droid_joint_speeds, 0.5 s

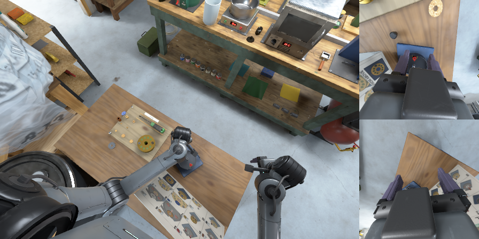R joints 1 16 -19 113 40 -114 40, 401 -245 252, 0 0 -100, -86 -52 0, 94. L joints -1 -3 -26 86 41 -85 44, 387 110 96, 0 0 -100, 86 -51 0, 50. Torso joints 707. Base. Camera 210 27 965, 33 18 -93, 47 -88 0

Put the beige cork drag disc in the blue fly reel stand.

[0.00, 0.00, 0.00, 0.00, 0.00, 0.00, 0.00, 0.00, 0.35, -0.24, 0.75, -0.67, -0.22, 0.40, 0.11, 0.46, 0.000, 0.000, 0.000, 0.000]
